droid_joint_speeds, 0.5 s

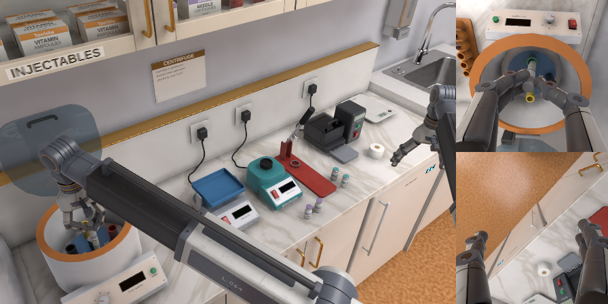R joints 0 102 227 0 -102 -90, 683 -170 221, 0 0 -100, 0 100 0, 126, tips 0 -75 146, 12 74 147, -12 74 147. L joints 72 104 212 2 -105 -117, 248 748 242, 3 -2 -100, -70 71 -3, 7, tips 0 11 145, 12 -11 146, -12 -15 147. Torso joints 680. Camera -329 288 1000, 77 13 -62, 16 -99 0

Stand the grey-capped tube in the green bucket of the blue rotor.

[0.00, 0.00, 0.000, 0.00, 0.00, 0.00, 0.00, 0.000, 0.000, 0.000, 0.000, 0.000, 0.000, 0.000, 0.000, 0.000, 0.02, -0.13, -0.016, 0.06, 0.13, -0.02, 1.00, 0.000, 0.000, 0.000, 0.000, 0.000, 0.000, 0.000, 0.000, 0.000, 0.000]
